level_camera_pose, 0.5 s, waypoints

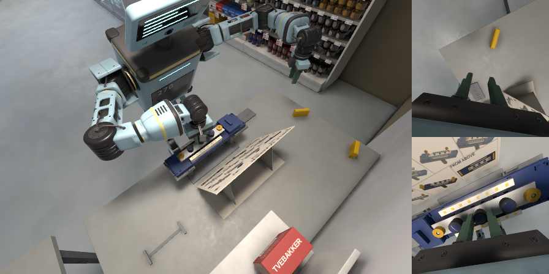R -71 693 454, 0 100 1, -88 1 -47, 28. L 391 640 765, 1 100 1, 4 1 -100, 36. Base. Camera 887, -6 83 56, 100 7 0
R482673363500600501412501453028 L598660441501600501504501400036 B500500500

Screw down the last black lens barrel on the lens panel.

R482673363500600501420499560000
